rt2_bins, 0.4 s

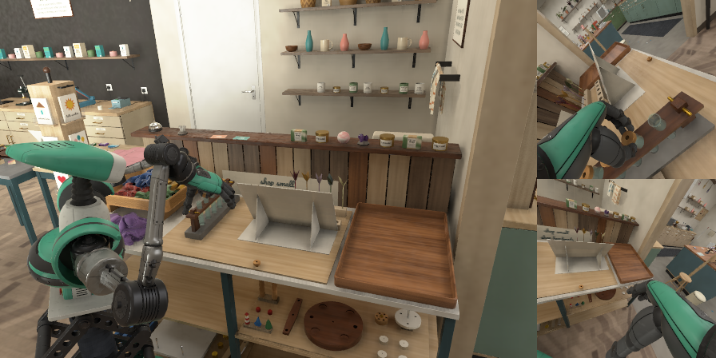R 362 -343 474, -1 26 -97, 100 0 -1, 96, tips 15 -12 123, 21 106 124, 4 106 125, -13 107 122, -28 104 102. L 535 363 168, 1 1 -100, -61 79 0, 19, tips 15 -28 124, 24 -61 125, 6 -63 125, -10 -43 56, -22 -41 51. Base. Camera 145 -1214 924, 38 83 -40, 90 -44 -5

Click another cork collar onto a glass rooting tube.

0 128 128 128 128 128 128 0 128 128 128 128 128 128 128 128 128 128 128 128 128 128 128 128 128 128 128 128 128 200 127 136 130 129 123 129 128 125 129 128 128 128 128 128 128 128 128 128
